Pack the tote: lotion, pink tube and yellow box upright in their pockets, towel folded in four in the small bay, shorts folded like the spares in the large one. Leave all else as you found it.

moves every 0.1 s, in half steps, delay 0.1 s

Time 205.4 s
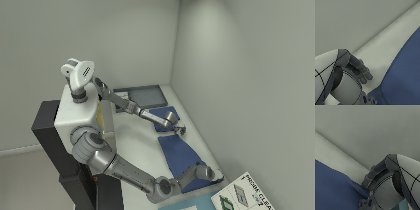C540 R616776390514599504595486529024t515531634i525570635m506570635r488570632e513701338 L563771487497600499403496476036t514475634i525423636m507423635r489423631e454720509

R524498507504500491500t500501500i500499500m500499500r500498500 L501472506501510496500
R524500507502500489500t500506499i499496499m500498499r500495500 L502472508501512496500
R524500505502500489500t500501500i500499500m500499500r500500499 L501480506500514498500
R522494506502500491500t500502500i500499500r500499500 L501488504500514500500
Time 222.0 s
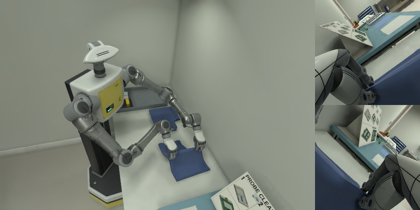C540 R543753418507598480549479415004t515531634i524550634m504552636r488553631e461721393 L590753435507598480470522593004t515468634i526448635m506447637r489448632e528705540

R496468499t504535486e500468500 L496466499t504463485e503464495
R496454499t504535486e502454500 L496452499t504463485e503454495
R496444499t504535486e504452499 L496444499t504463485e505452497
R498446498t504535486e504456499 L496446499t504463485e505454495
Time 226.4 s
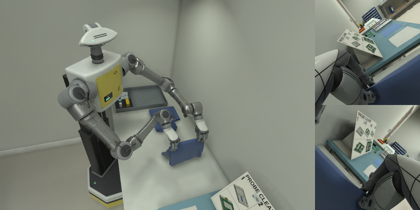C540 R542726418509597479554477419004t515531634i524550634m504552636r488553631e460699390 L588726437509597478466523591004t516468634i526448635m506446637r489448632e527684543

R482446500494478499500t504535486 L471446520495486497500t504464485
R480446502494478499500t504535486e505480464 L468446523493484497500t504464485
R480452504494478499500t504535486e507480466 L467448527493484497500t504464485
R481456508494478499500t504535486 L466452534493484497500t504464485
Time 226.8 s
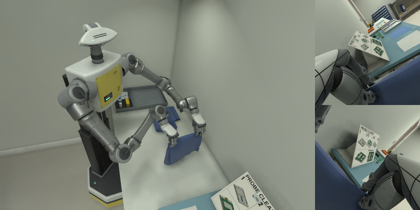C540 R539715418514596476566473430004t515531634i524550634m504553636r488553631e460696383 L583715442513596475457528586004t516468634i526448635m506446637r489448632e522686550

R482458514494478499500t504535486 L467456539495482497500t504464485
R483462518494478499500t504535486 L468462545496482499500t504464485
R482468520496478499500t504535486 L469468547498482498500t504464485
R484472524496478499500t504535486 L469474547498482498500t504464485
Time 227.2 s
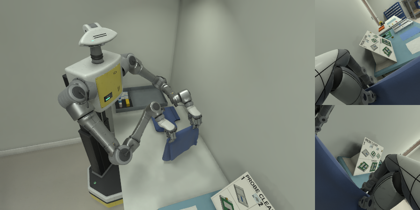C540 R536707421519595474576469443004t515531634i524550634m504553636r488553631e461693379 L577707451518595473446532578004t516468634i526448635m506446637r489448632e514690557

R486474523496478499500t504535486 L471480547498482498500t504464485
R488478523498480498500t504535486e507484486 L476484542498484498500t504464485
R490484520498484498500t504535486 L479488537500488498500t504464485
R493490516498488498500t504535486 L483490528500490498500t504464485
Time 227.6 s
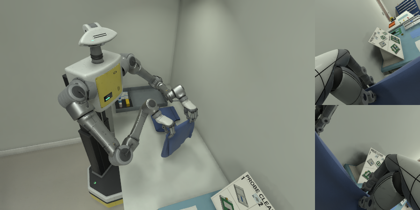C540 R534703427524594475583467456004t515531634i524550634m504553636r488553631e462691376 L572703461523594474438535570004t516468634i526448635m506446637r489448632e506694564

R496492509500490500500t504535486 L488492521t504464485
R497494505500494500500t504535486 L492494510500496500500t504464485
R496496501t504535486 L496496503t504464485
Rt504535486 Lt504464485
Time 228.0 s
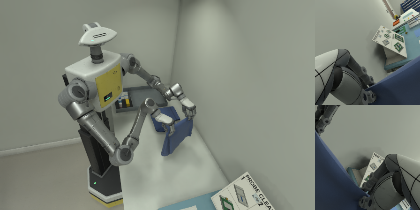C540 R534701429526593475586466461004t515531634i524550634m504553636r488553631e463689375 L570702464525594475435535567004t516468634i526448635m506446637r489448632e502695567

Rt504535486 Lt504464485
Rt504534486 Lt504464485
Rt504534486 Lt504464485
Rt504535486 Lt504464485
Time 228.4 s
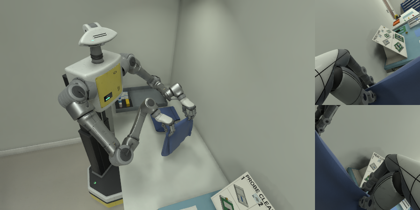C540 R534701429526594475586466461004t515531634i524551634m504553636r488553631e463690375 L570702464525594475435535567004t516468634i526448635m506446637r489448632e502695566

Rt504534486 Lt504464485
Rt504534486 Lt504464485
Rt504534486 Lt504464485
Rt504534487 Lt504464485
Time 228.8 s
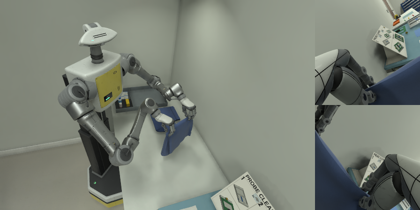C540 R534701429526594475586466461004t515531634i524551634m504553636r488553631e463690375 L570702464525594475435535567004t516468634i526448635m506446637r489448632e502695567

Rt504534487 Lt504464485
Rt504534486 Lt504464485
Rt504534486 Lt504464485
Rt504534486 Lt504464485
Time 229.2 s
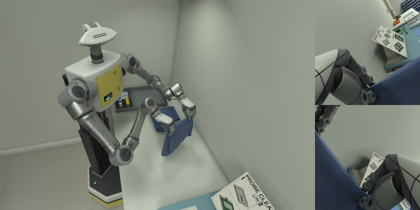C540 R534701429526594475586466461004t515531634i524551634m504553636r488553631e463690375 L570702464525594475435535567004t516468634i526448635m506446637r489448632e502695566

Rt504534487 Lt504464485
Rt504534487 Lt504464485
Rt504534486 Lt504464485
Rt504534486 Lt504464485
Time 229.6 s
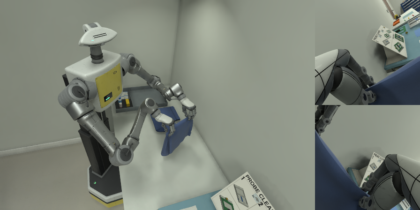C540 R534701429526594475586466461004t515531634i524551634m504553636r488553631e463690375 L570702464525594475435535567004t516468634i526448635m506446637r489448632e502695566

Rt504534486 Lt504464485
Rt504534487 Lt504464485
Rt504534487 Lt504464485
Rt504534486 Lt504464485
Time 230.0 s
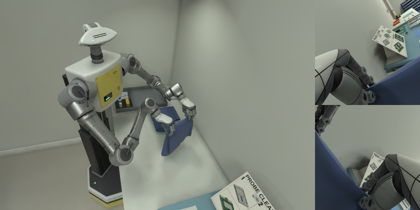C540 R534701429526594475586466461004t515531634i524551634m504553636r488553631e463690375 L570702464525594475435535567004t516468634i526448635m506446637r489448632e502695566

Rt504534486 Lt504464485
Rt504534486 Lt504464485
Rt504534487 Lt504464485
Rt504534487 Lt504464485
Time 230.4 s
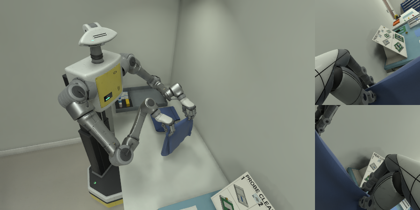C540 R534701429526594475586466461004t515531634i524551634m504553636r488553631e463690375 L570702464525594475435535567004t516468634i526448635m506446637r489448632e502695566

Rt504534486 Lt504464485
Rt504534486 Lt504464485
Rt504534486 Lt504464485
Rt504534487 Lt504464485
Rt504534487 Lt504464485
Rt504534486 Lt504464485e492520479
Rt504534486 Lt504464485e475544456
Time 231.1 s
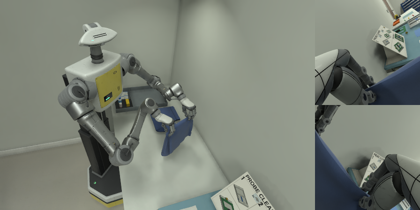C540 R534701429526594475586466461004t515531634i524551634m504553636r488553631e463690375 L570702464525594475435535567004t516468634i526448635m506446637r489448632e502695566

Rt504534486 Lt504464485e465556438
Rt504534486 Lt504464485e463556430
Rt504534487 Lt504464485e464552424
Rt504534487 Lt504464485e465546417
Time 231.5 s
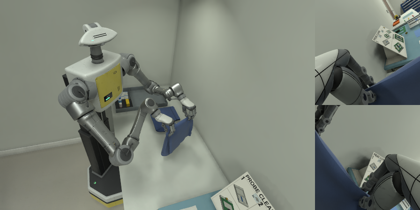C540 R534702429525594475586466461004t515531634i524551634m504553636r488553631e463690375 L570702464524594474435535567004t516468634i526448635m506446637r489448632e492708551

Rt504534486 Lt504464485e466540413
Rt504534486 Lt504464485e476526433
Rt504534486 Lt504464485
Rt504534486 Lt504464485
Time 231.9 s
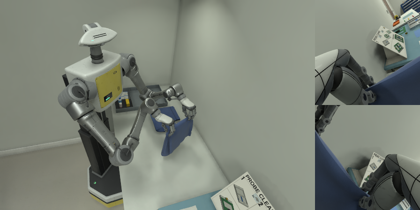C540 R534701429525594475586466461004t515531634i524551634m504553636r488553631e463690376 L570702464524593474435536567004t516468634i526448635m506446637r489448632e487714540

Rt504534487 Lt504464485
Rt504534487 Lt504464485
Rt504534486 Lt504464485
Rt504534486 Lt504464485
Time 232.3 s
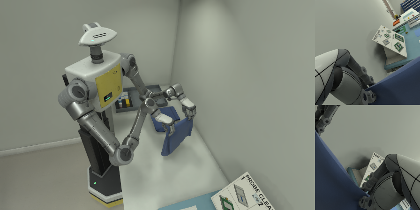C540 R534702429525594475586466461004t515531634i524551634m504553636r488553631e463690376 L570702464525594475435535567004t516468634i526448635m506446637r489448632e487714539

Rt504534486 Lt504464485 B499501503
Rt504534487 Lt504464485 B497502511
Rt504534487 Lt504464485 B493503521
Rt504534486 Lt504464485 B490504530
Rt504534486 Lt504464485 B487506539
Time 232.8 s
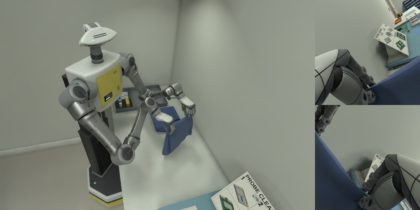C540 R534702433526594477587466463004t515531634i524551634m504553636r488553631e465690379 L570702470525594476433535565004t516468634i526448635m506446637r489448632e484714543

Rt504534486 Lt504464485 B485507548
Rt504534486 Lt504464485 B482508555
Rt504534486 Lt504464485 B480509562
Rt504534486 Lt504464485 B478510568
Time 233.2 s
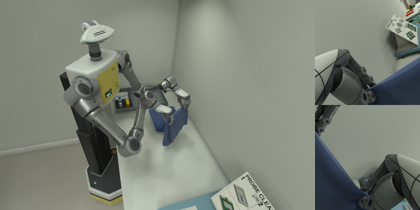C540 R534702457529594480591466476004t515531634i524550634m504553636r488553631e473690392 L564702498528594479424535555004t516468634i526448635m506446637r489448632e469714558

Rt504534486 Lt504464485 B476510574
Rt504534486 Lt504464485 B474510578
Rt504534486 Lt504464485 B473511580
Rt504534486 Lt504464485 B473511582
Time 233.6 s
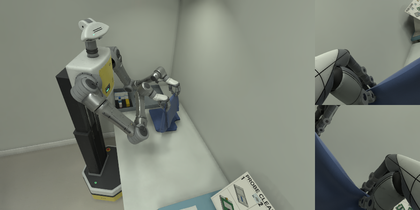C540 R528702492533594487594466496004t515531634i524550634m504553636r488553631e482690416 L548702539532594486414535538004t516468634i526448635m506446637r489448632e443714577

Rt504534486 Lt504464485 B473511583
Rt504534486 Lt504464485 B473511582
Rt504534486 Lt504464485 B474511580
Rt504534486 Lt504464485 B475510578
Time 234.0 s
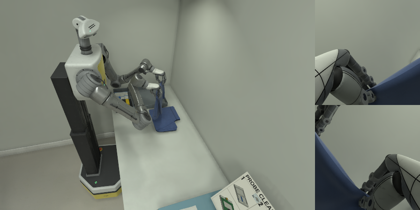C540 R511702529535594495592466519004t515532634i524550634m504553636r488553631e485690444 L520702579535594494408535516004t516468634i526448635m506446637r489448632e408714591

Rt504534486 Lt504464485 B476510574
Rt504534486 Lt504464485 B477510569
Rt504534486 Lt504464485 B480509563
Rt504534486 Lt504464485 B482507556
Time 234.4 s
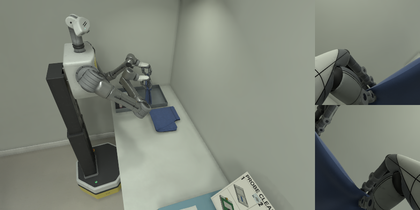C540 R489701559535593503586466539004t515532634i524550634m504553636r488553631e483690470 L486702609535594502407535495004t516467634i526448635m506446637r489448632e375714596

Rt504534486 Lt504464485 B484507548
Rt504534486 Lt504464485 B487506540
Rt504534486 Lt504464485 B490505531
Rt504534486 Lt504464485 B493503522
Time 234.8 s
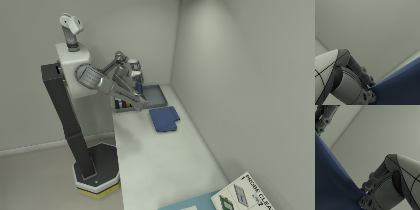C540 R471701575535593508579466551004t515532634i524550634m504553636r488553631e478690486 L460702625535594507408535481004t516467634i526448635m506446637r489448632e353714595

Rt504534486 Lt504464485 B496502512
Rt504534486 Lt504464485
Rt504534486 Lt504464485
Rt504534486 Lt504464485
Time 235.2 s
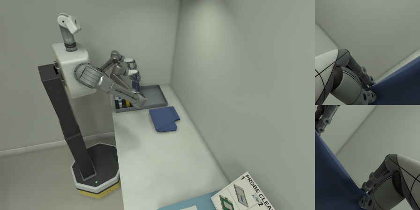C540 R465701579534593510577466554004t515532634i524550634m504553636r488553631e476690491 L452702629534594508409535477004t516467634i526448635m506446637r489448632e346714594

Rt504534486 Lt504464485
Rt504534486 Lt504464485
Rt504534486 Lt504464485
Rt504534486 Lt504464485
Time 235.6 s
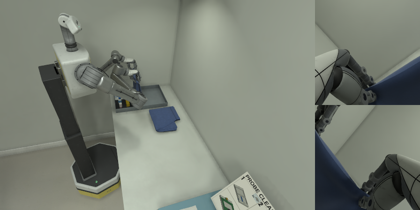C540 R465702579534594510577466554004t515532634i524550634m504553636r488552631e476690491 L453702628534594509409535477004t516467634i526448635m506446637r489448632e346714594

Rt504534486 Lt504464485
Rt504534486 Lt504464485
Rt504534486 Lt504464485
Rt504534486 Lt504464485
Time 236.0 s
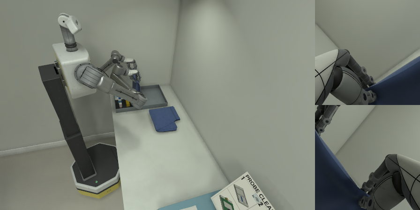C540 R465701579534594510577466554004t515532634i524550634m504553636r488552631e476690491 L453702628534594509409535477004t516467634i526448635m506446637r489448632e346714594

Rt504534486 Lt504464485
Rt504534486 Lt504464485
Rt504534486 Lt504464485
Rt504534486 Lt504464485
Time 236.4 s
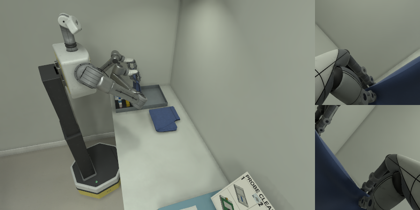C540 R465701579534593510577466554004t515532634i524550634m504553636r488552631e476690491 L453702628534594508409535477004t516467634i526448635m506446637r489448632e346714594

Rt504534486 Lt504464485
Rt504534486 Lt504464485
Rt504534486 Lt504464485
Rt504534486 Lt504464485
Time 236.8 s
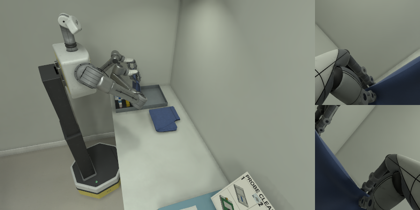C540 R465701579534594510577466554004t515532634i524550634m504553636r488552631e476690491 L453702628534594508409535477004t516467634i526448635m506446637r489448632e346714594

Rt504534486 Lt504464485
Rt504534486 Lt504464485
Rt504534486 Lt504464485
Rt504534486 Lt504464485
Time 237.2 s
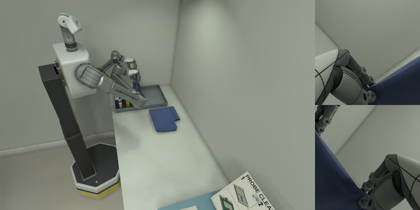C540 R465701579534594510577466554004t515532634i524550634m504553636r488552631e476690491 L453702628534594509409535477004t516467634i526448635m506446637r489448632e346714594

Rt504534486 Lt504464485
Rt504534486 Lt504464485
Rt504534486 Lt504464485
Rt504534486 Lt504464485
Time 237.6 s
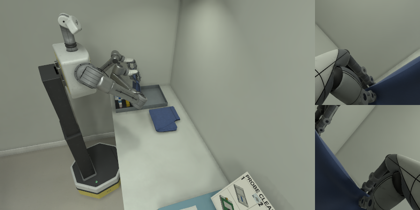C540 R465701579534594510577466554004t515532634i524550634m504553636r488552631e476690491 L453702628534594509409535477004t516467634i526448635m506446637r489448632e346714594

Rt504534486 Lt504464485
Rt504534486 Lt504464485
Rt504534486 Lt504464485
Rt504534486 Lt504464485
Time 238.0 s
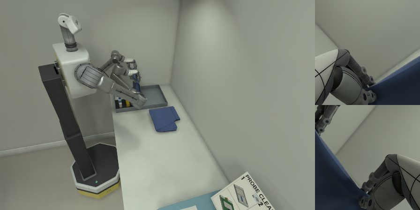C540 R465701579534594510577466554004t515532634i524550634m504553636r488552631e476690491 L453702628534594509409535477004t516467634i526448635m506446637r489448632e346714594

Rt504534486 Lt504464485
Rt504534486 Lt504464485
Rt504534486 Lt504464485
R498498500t504534486 L498498498t504464485
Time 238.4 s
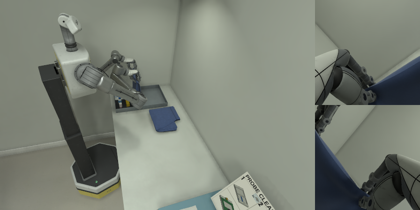C540 R465701579534594510577466554004t515532634i524550634m504553636r488552631e476690491 L453702628534594509409535477004t516467634i526448635m506446637r489448632e346714594

R499498504t504534486 L496498503500498500500t504464485
R499498506500498500500t504534486 L495498507t504464485
R500498508500496500500t504534486 L493498507500498500500t504464485
R500496510t504534486 L494498509500496500500t504464485
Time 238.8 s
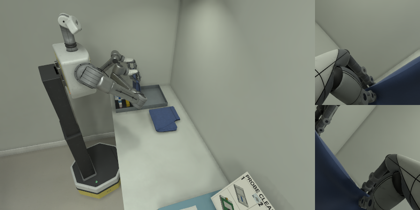C540 R465702580534594510577466555004t515532634i524550634m504553636r488552631e476689492 L452702630534594509409535477004t516467634i526448635m506446637r489448632e346714594

R500496510500498500500t504534486 L494496509t504464485
R498496509500498500500t504534486 L495496507t504464485
R499496504500498500500t504534486 L497498505502498500500t504464485
R500496502500498500500t504534486 L498498502t504464485
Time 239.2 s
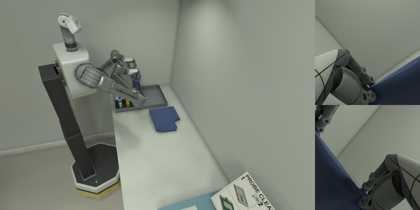C540 R465701584534594510576467556004t515532634i524550634m504553636r488552631e475689494 L451702632534594509410535475004t516467634i526448635m506446637r489448632e345714595

Rt504534486 L498496498500498500500t504464485
Rt504534486 Lt504464485
Rt504534486 Lt504464485
Rt504534486 Lt504464485
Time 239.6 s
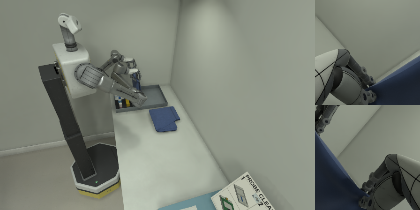C540 R465701584534594510576467557004t515532634i524550634m504553636r488552631e475688494 L451702633534593510410536474004t516467634i526448635m506446637r489448632e345714595

Rt504534486 Lt504464485
Rt504534486 Lt504464485
Rt504534486 L499498496t504464485
R499506496t504534486e504506501 L499506496t504464485e504508501
R499522496t504534486e504522501 L499522496t504464485e505524503
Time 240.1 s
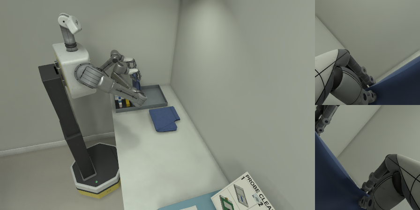C540 R465701584534594510576467557004t515532634i524550634m504553636r488552631e475688494 L451702633534593510410536474004t516467634i526448635m506446637r489448632e345714595

R499538496t504534486e502538500 L500538498t504464485e504538501
R499546496t504534486e500544498 L500546498t504464485e502544500
R499548496t504534486e500544498 L500548498t504464485e502544498
R499544496t504534486e500542498 L499542496t504464485e502542500
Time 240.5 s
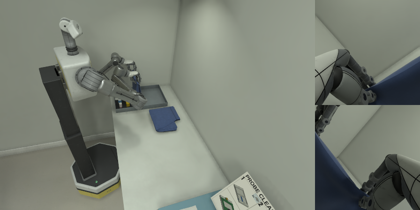C540 R465709584534594510576467557004t515532634i524550634m504553636r488552631e476695494 L451710633534594510410535474004t516467634i526448635m506446637r489448632e345721594

R499530496t504534486e502536502 L499528496t504464485e506538507
R497514496t504534486e503522504 L499512496t504464485e508524509
Rt504534486 Lt504464485
Rt504534486 Lt504464485
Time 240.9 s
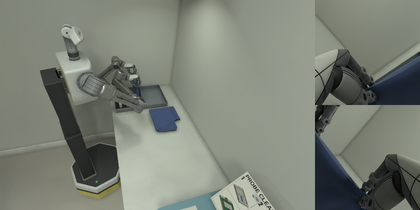C540 R465716584534594510576467556004t515532634i524550634m504553636r488552631e476703494 L451717633534593510410536474004t516467634i526448635m506446637r489448632e346729595

Rt504534486 Lt504464485
R499498496t504534486 Lt504464485
Rt504534486 Lt504464485
Rt504534486 Lt504464485
Rt504534486 Lt504464485
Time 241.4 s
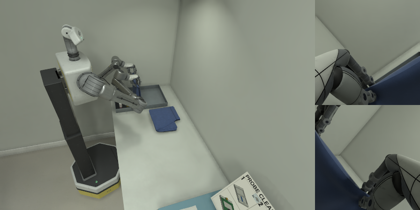C540 R465716584534594510576467557004t515532634i524550634m504553636r488552631e476703494 L451717633534593510410536474004t516467634i526448635m506446637r489448632e346729595

R497496496t504534486 L495496497t504464485
R493494495500498498500t504534486 L491494498t504464485
R484492493t504534486 L485492497t504464485
R478492490t504534486 L478492494t504464485
R473494489500500498500t504534486 L476494491502500498500t504464485
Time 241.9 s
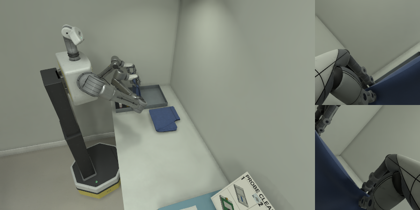C540 R464716584534593510575466557004t515532634i524550634m504553636r488552631e475703495 L450716633534593510410536474004t516467634i526448635m506446637r489448632e344729595

R475496489t504534486 L476494491t504464485
R480500490501500496500t504534486 L478496492502500498500t504464485
R484502491t504534486 L482500493t504464485
R489506494t504534486 L489504496500500498500t504464485
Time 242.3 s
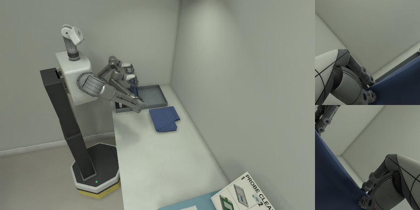C540 R459715582536593511574465557004t515532634i524550634m504553636r488552631e473705496 L445716632536593511411537474004t516467634i526448635m506446637r489448632e340729593

R495508495t504534486 L493508497t504464485
R499508496t504534486 L500510498t504464485
R505506497t504534486 L506506499t504464485
R512504500t504534486 L512504500500500502500t504464485
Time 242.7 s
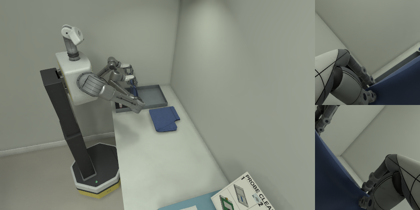C540 R457717582537592511574464557004t515532634i524550634m504553636r488552631e472706496 L444718631536593510411538474004t516467634i526448635m506446637r489448632e337730592

R519504502498500502500t504534486e513492493 L519502502t504464485
R525504503499500504500t504534486e515490493 L525502503499500504500t504464485
R529504504499500506500t504534486e516492489 L527504505499500506500t504464485
R529506504498498509500t504534486 L530508506499500506500t504464485
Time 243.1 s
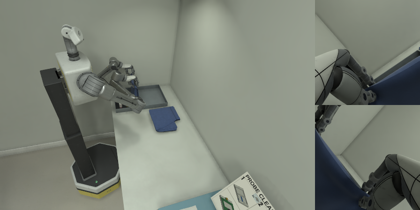C540 R461718583535593510575466557004t515532634i524550634m504553636r488552631e474705495 L447719632535593510410536474004t516467634i526448635m506446637r489448632e341730593

R532510506498498509500t504534486 L530510506498500509500t504464485
R531514504498500511500t504534486 L529514504496500511500t504464485
R529520504498500511500t504534486 L527518503497500513500t504464485
R527522505497500513500t504534486 L525520503498500513500t504464485
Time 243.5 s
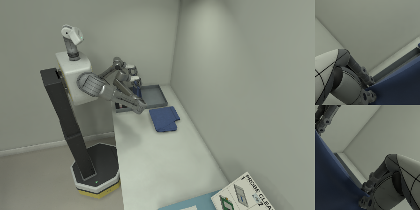C540 R468722585528596508577473557004t515532634i524550634m504553636r488552631e476704491 L454723634527596507408528474004t516467634i526448635m506446637r489448632e350727597

R525524503497500513500t504534486 L524522505498500511500t504464485
R523524501497500513500t504534486 L521524504496500511500t504464485
R521522504498498511500t504534486 L519524504496500511500t504464485
R519520502498498509500t504534486e509496492 L517522503498498511500t504464485
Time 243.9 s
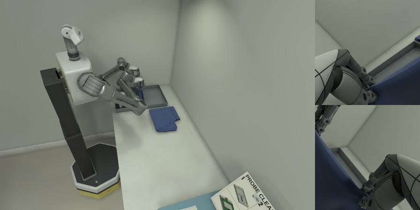C540 R473727586520598505579481558004t515531634i524550634m504552636r488552631e476705490 L459728635520598505406520474004t516467634i526448635m506446637r489448632e354726599

R516520501500500508500t504534486e507496493 L515518501500498508500t504464485
R512516500499500506500t504534486 L512514500499500504500t504464485
R508510498499500504500t504534486 L508508498498500502500t504464485
R504504497t504535486 L504504499500500502500t504464485
